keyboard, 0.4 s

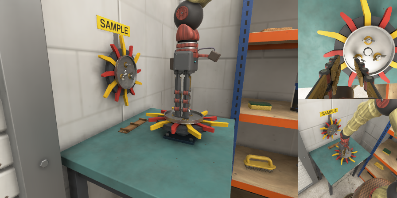R 114 140 497, 0 100 0, 49 0 87, 35. Base. Camera 260, 0 21 98, 100 0 0

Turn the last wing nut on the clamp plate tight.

> d3 f13 w24
